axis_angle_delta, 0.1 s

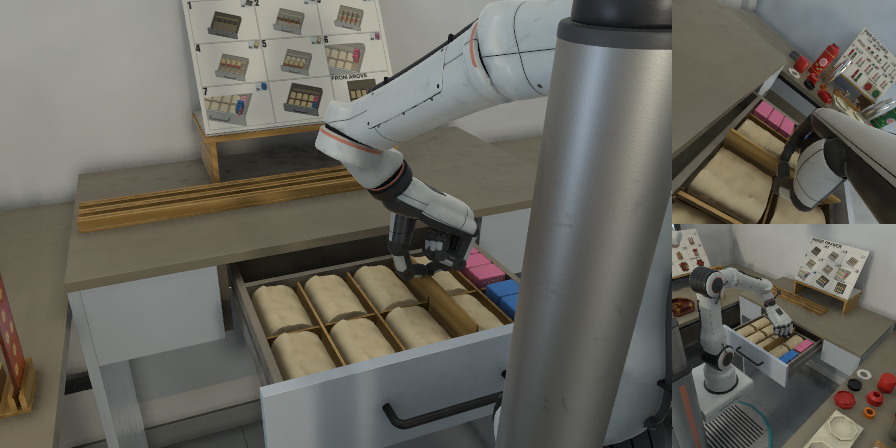R 446 -54 105, 0 0 -100, 0 -100 0, 0, tips 25 56 155, 27 75 157, 10 64 90, -15 61 80, -31 60 72. Base. Camera -231 335 583, 85 -30 -44, -34 -94 -1

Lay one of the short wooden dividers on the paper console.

position: 0.0 0.0 1.0; thumb: 0.2 0.9 -0.4; index: 0.2 -0.9 -0.5; middle: 0.0 0.0 0.0; ring: 0.0 0.0 -0.1; little: 0.1 0.0 0.0
base: 0.0 0.0 0.0
